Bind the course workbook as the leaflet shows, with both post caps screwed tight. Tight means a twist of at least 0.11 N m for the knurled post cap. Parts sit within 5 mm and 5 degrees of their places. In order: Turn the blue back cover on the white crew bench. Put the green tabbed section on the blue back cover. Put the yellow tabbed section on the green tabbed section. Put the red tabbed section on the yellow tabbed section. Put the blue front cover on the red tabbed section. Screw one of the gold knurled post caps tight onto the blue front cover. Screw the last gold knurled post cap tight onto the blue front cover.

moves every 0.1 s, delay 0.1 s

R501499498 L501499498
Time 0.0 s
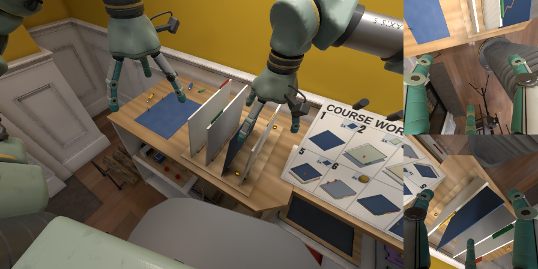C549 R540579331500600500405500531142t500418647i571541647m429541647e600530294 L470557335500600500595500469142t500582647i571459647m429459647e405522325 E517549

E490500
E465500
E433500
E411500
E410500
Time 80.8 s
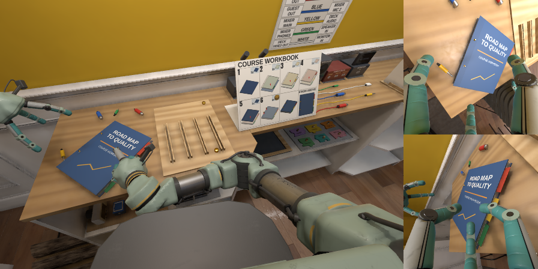C549 R435622330440541569526591469039t500472647i524514647m476514647e535609312 L370605352539591517581458541142t500582647i571459647m429459647e368555274 E491549

hold
Rt500497501i503502501m497501501
Rt500485504i514508504m486508504
Rt500468504i530517504m470517504
Rt500458501i539523500m460523500
Rt500463497i534520496m466520496
Rt500477496i521512495m479512495
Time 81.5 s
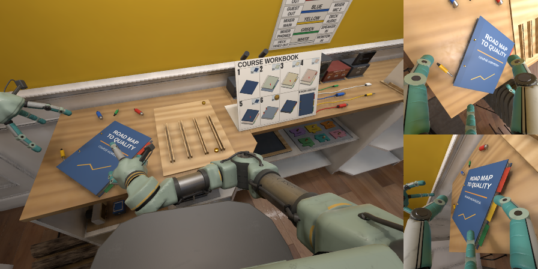C549 R435622330440541569526591469114t500435651i556533651m443533651e535609312 L370605352539591517581458541142t500582647i571459647m429459647e368555274 E491549

Rt500487496
Rt500494498
hold
Rt500501500
R512494498495501498500t500511500i493496500m507496500
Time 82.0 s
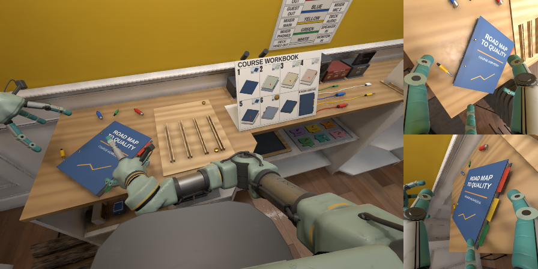C549 R435622329440541569526591469142t500416647i570541647m429541647e535609312 L370605352539591517581458541142t500582647i571459647m429459647e368555274 E491549

R532487496486503494500t500513500i490494500m510494500
R551482494478505491500t500511500i490494500m510495500e518503502
R562481493473506488500t500508499i491495499m509495499
R566482494472507487500t500506500i491495500m509495500
R566485497472507487500t500505500i490494500m509494500e519487514
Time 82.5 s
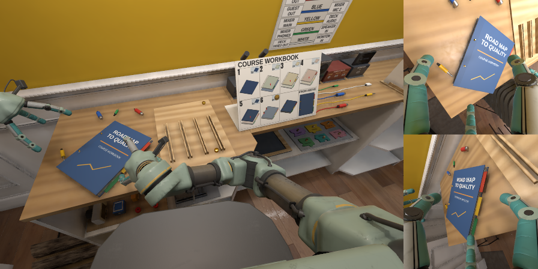C549 R450618328449561560532579447117t500433647i557533647m443533647e540611312 L370605352539591517581458541142t500582647i571459647m429459647e368555274 E491549

R567487501473508486500t500506500i490494500m510494500e530464531
R567489509473509486500t500507500i490494500m510494500
R567491516474510485500t500508500i490494500m510495500
R565494523475511485500t500508500i490494498m510494499
R562499528476511485500t500508500i490494494m510494495e545459519
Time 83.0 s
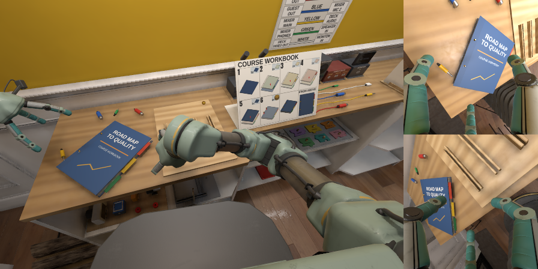C549 R476615330468587537536547420088t500443647i543524647m457525647e553599322 L370605352539591517581458541142t500582647i571459647m429459647e368555274 E491549

R558505533478510486500t500508500i490494490m510494491e540473509
R555513535480509487500t500509500i489494488m511494487e535487502
R553521537483508488500t500511495i490494491m510494490e530496497
R552527536485507489500t500512491i491495495m509495494e525503494
R551532534487507490500t500512488i497499498m503498498e521508492
